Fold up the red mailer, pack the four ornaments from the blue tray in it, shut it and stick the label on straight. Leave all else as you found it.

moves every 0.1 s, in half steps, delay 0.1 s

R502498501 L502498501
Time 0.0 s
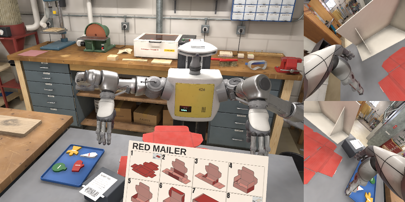C525 R455646480501600500487501401104t509490633i525612635m507613635r489613631e410620574 L590636439500600500510500600104t509510633i525388635m507387635r489387631e662632495

R502496501 L502496501
R502490501e501496496 L502492501e498496499
R501484504e501488496 L503486503e500488500
R501476504e501482496 L503478503e499480498
R502470501e500476494 L503470503e498474499
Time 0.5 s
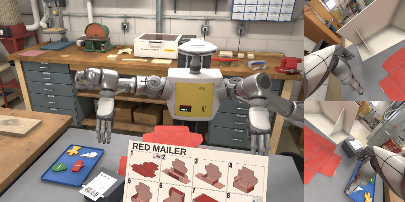C525 R455643480501600500487501401104t509490633i525612635m507613635r489613631e410619574 L590634439501600500510500600104t509510633i525388635m507387635r489387631e662630495

R502466501e500470494 L502464501e498468499
R502460501e500466494 L501460502e498462499
R503452503e502464491 L501454502e496460499
R503454503e502466491 L502454501e496462499
R501460502e500468494 L502460501e498466499
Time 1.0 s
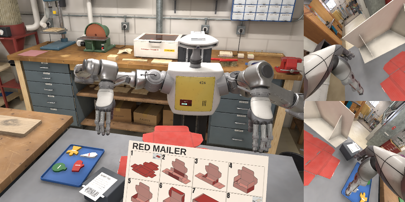C525 R455633480501600500487501401104t509490633i525612635m507613635r489613631e410609574 L590623439500600500510500600104t509510633i525388635m507387635r489387631e662621495

R501460502e500466494 L503462503e498464499
R502456501e500462494 L503458503e498460499
R503456503e500462494 L503456503e498460499
R503454503e500460494 L502454501e498458499
R502454501e500458494 L502454501e498458499
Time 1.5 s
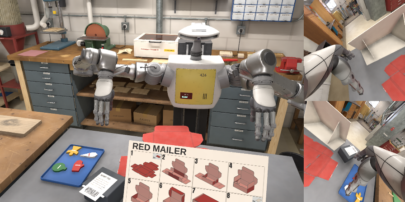C525 R455623480501600500487501401104t509490633i525612635m507613635r489613631e410599574 L590613439501600500510500600104t509510633i525388635m507387635r489387631e662610495

R502454501e500458494 L502456501e500458500
R502452501e500458494 L503452503e498456499
R502450501e500458494 L503450503e498456499
R501454504e501460496 L501456502e498458499
R501460504e500464494 L502460501e498462499
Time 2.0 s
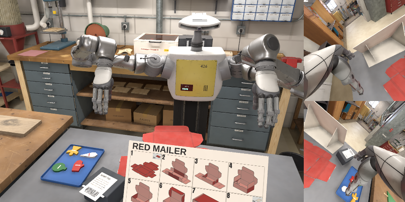C525 R455609480501600500487501401104t509490633i525612635m507613635r489613631e410586573 L590599439500600500510500600104t509510633i525388635m507387635r489387631e662597495

R502456501e500464494 L503456503e498460499
R502456501e502462491 L503456503e498460499
R503458503e500464494 L503460503e499462498
R503456503e500460494 L502456501e498458499
R502452501e500458494 L502454501e498456499
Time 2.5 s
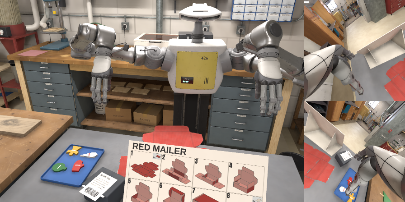C525 R455599480501600501487501401104t509490633i525612635m507613635r489613631e410575574 L590589439501600500510500600104t509510633i525388635m507387635r489387631e662586495

R502454501e500458494 L503456503e498458499
R503456503e500460494 L503456503e498458499
R503454503e500460494 L502454501e498456499
R502452501e500458494 L502454501e498456499
R501450502e502458493 L503450503e498456499
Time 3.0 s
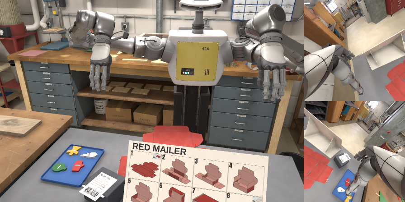C525 R455585480501600500487501401104t509490633i525612635m507613635r489613631e410563574 L590576439501600500510500600104t509510633i525388635m507387635r489387631e662574495

R501458504e500466494 L503458503e498464499
R503460503e500466494 L503460503e498464499
R502458501e500464492 L501460502e498462499
R503454503e502462491 L502456501e498458499
R503456503e500462494 L503456503e498460499
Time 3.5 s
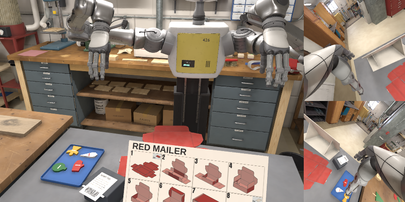C525 R454574480501600501487501401104t509490633i525612635m507613635r489613631e410551574 L590564439501600500510500600104t509510633i525388635m507387635r489387631e662562495

R503458503e500462494 L503458503e498460499
R503456503e500460494 L503456503e498458499
R502452501e502458491 L503454503e498456499
R502454501e502460491 L503456503e498460499
R503458503e500464494 L502458501e498460499
